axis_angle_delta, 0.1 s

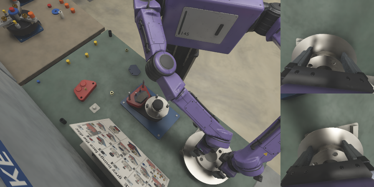R 519 121 56, 0 1 -100, -81 58 0, 94. L 588 220 58, 0 1 -100, 82 -57 0, 94. Base. Camera 707 -172 888, -44 -4 -90, -18 98 5

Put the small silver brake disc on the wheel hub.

right position: 0.3 0.5 1.1; rotation: 0.65 -0.58 -0.49 1.9
left position: -0.8 -1.2 1.0; rotation: -0.87 0.42 -0.28 1.9
base: 0.0 0.0 0.0
